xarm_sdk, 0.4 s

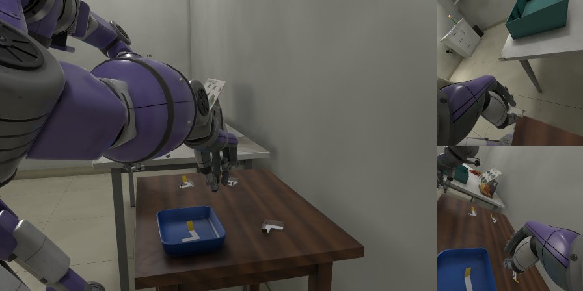R 389 -99 110, 15 18 -97, 61 76 23, 11, tips 14 34 124, 24 60 125, 6 60 125, -10 40 66. L 219 306 36, 15 -20 -97, 69 -68 24, 12, tips 15 -33 124, 24 -61 126, 5 -59 125, -11 -44 55. Base. Camera 256 -712 331, 21 95 -23, 98 -22 0
right.set_servo_cartesian([389.0, -98.8, 110.3, 166.4, 0.2, 141.3])
right.set_gripper_position(100)
right.move_thumb(14.4, 33.6, 124.3)
right.move_index(23.7, 59.6, 125.3)
right.move_middle(6.3, 60.2, 125.5)
right.move_ring(-9.9, 40.1, 65.8)
left.set_servo_cartesian([218.7, 306.5, 35.5, 165.9, 2.0, 44.8])
left.set_gripper_position(109)
left.move_thumb(15.0, -32.8, 123.8)
left.move_index(23.5, -60.8, 125.7)
left.move_middle(5.5, -59.4, 124.8)
left.move_ring(-10.7, -43.7, 55.4)
base.move(0.0, 0.0, 0.0)

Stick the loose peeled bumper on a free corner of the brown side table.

right.set_servo_cartesian([388.8, -98.9, 110.5, 166.4, 0.2, 141.3])
right.move_thumb(14.5, 33.5, 124.2)
right.move_index(23.7, 59.5, 125.3)
right.move_middle(6.3, 60.6, 125.6)
right.move_ring(-9.9, 40.6, 65.5)
left.set_servo_cartesian([220.9, 304.5, 13.4, 165.9, 2.0, 44.8])
left.set_gripper_position(2)
left.move_thumb(15.7, -45.6, 120.1)
left.move_index(21.8, -51.9, 122.7)
left.move_middle(5.5, -54.1, 122.8)
left.move_ring(-10.3, -43.0, 55.5)
base.move(0.1, 0.1, 0.0)
